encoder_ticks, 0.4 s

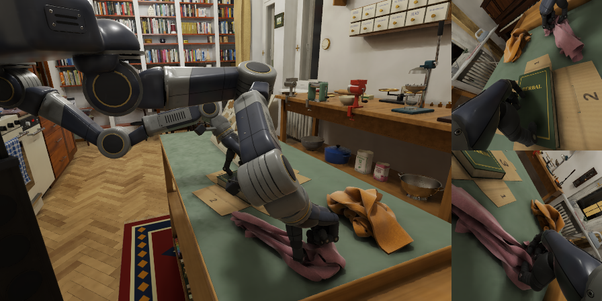R joints 46 86 114 101 -48 -92 -144, 158 -581 13, -1 -18 -98, 97 -25 4, 6, tips 18 30 106, 19 59 107, 6 44 69, -10 41 62, -21 39 56. L joints -55 58 10 42 16 -72 -42, 394 -323 33, 0 -1 -100, -2 100 -1, 39, tips 15 -9 112, 15 -82 114, 7 -44 74, -10 -40 66, -21 -39 59. Torso joints 535. Base. Camera -269 -640 368, 83 46 -32, 48 -88 -4
2569,3022,3342,3201,1504,1002,406,6,18,30,106,19,59,107,6,44,69,-10,41,62,-21,39,56,1418,2712,2156,2529,2231,1232,1571,39,15,-9,112,15,-82,114,7,-44,74,-10,-40,66,-21,-39,59,535,0,0,2048

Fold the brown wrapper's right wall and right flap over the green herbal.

2533,3088,3282,3254,1442,969,437,35,15,16,113,15,82,117,6,44,74,-10,41,64,-21,39,59,1420,2714,2155,2543,2229,1211,1578,37,16,-10,113,15,-80,115,6,-44,74,-10,-40,67,-21,-39,59,534,0,0,2048
